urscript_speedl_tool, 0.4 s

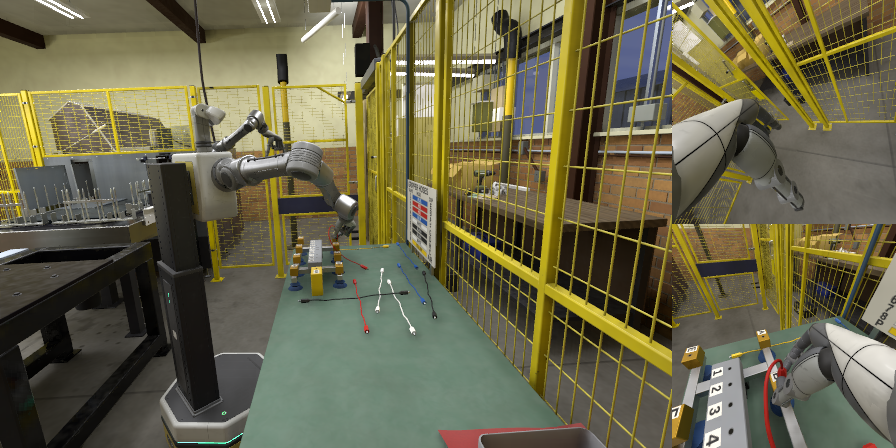R -15 399 1491, -48 83 29, 57 5 82, 2, tips 18 38 122, 19 63 124, 7 49 68, -11 47 60. L -352 29 2042, 0 100 0, -74 0 -67, 73, tips 9 10 133, 17 -112 134, 7 -47 81, -11 -44 72. Base. Camera 1369, -1 22 98, 100 4 0

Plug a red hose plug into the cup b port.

speedl(in_tool([0.001, -0.001, 0.000, 0.00, 0.00, 0.00]), a=5) # right
rq_move(255) # right
set_thumb([0.000, 0.000, 0.000]) # right
set_index([0.000, 0.000, 0.000]) # right
set_middle([0.000, 0.000, 0.000]) # right
set_ring([0.000, 0.000, 0.000]) # right
speedl(in_tool([0.000, 0.001, 0.000, 0.00, 0.00, 0.00]), a=5) # left
rq_move(74) # left
set_thumb([0.000, 0.000, 0.000]) # left
set_index([0.000, 0.000, 0.000]) # left
set_middle([0.000, 0.000, 0.000]) # left
set_ring([0.000, 0.000, 0.000]) # left
set_base([0.000, 0.000, 0.000])
